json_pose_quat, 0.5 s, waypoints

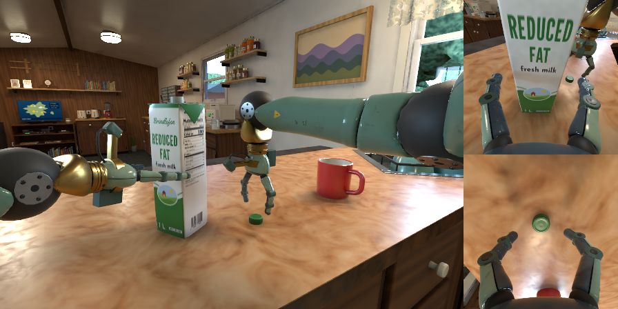R 449 -305 958, 0 0 -100, 100 3 0, 53, tips 0 -33 96, 0 32 97. L 477 -136 1038, 47 -86 -17, -88 -48 0, 83, tips 0 50 96, 0 -49 97. Camera 113 -49 1137, 84 -50 -20, -51 -86 0
{"right": {"position": [0.449, -0.305, 0.958], "rotation": [0.000, 0.695, 0.719, 0.000], "gripper": 0.053, "thumb": [0.000, -0.033, 0.096], "index": [0.000, 0.032, 0.097]}, "left": {"position": [0.477, -0.136, 1.038], "rotation": [0.329, 0.659, -0.388, 0.554], "gripper": 0.083, "thumb": [0.000, 0.050, 0.096], "index": [0.000, -0.049, 0.097]}}

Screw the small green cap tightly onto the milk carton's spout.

{"right": {"position": [0.449, -0.305, 0.930], "rotation": [0.001, 0.695, 0.719, 0.000], "gripper": 0.046, "thumb": [0.000, -0.029, 0.096], "index": [0.000, 0.028, 0.097]}, "left": {"position": [0.505, -0.177, 1.028], "rotation": [0.334, 0.655, -0.396, 0.551]}}
